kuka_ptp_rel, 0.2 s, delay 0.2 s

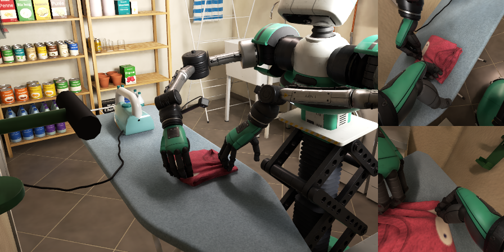R joints 87 31 -89 80 107 -43 -18, 561 26 902, -11 23 -97, 50 85 14, 0, tips 14 45 123, 23 50 126, 4 48 125, -12 47 122, -28 49 109. L joints 106 52 -105 128 72 -58 55, 400 61 914, -22 -2 -98, -86 48 18, 68, tips 15 -5 125, 21 -88 125, 4 -88 125, -12 -89 122, -27 -87 110. Torso joints 237. Base. Camera 963 750 1388, -45 -80 -38, -87 50 -2

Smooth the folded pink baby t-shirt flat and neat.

R: PTP_REL {A1 -0.18, A2 -0.17, A3 -0.09, A4 -0.20, A5 -0.02, A6 0.11, A7 -0.09}
L: PTP_REL {A1 1.73, A2 -3.46, A3 -1.66, A4 0.36, A5 -2.75, A6 -3.73, A7 2.18}
L: GRIP(67.1)
SET_torso({t1 1.5})
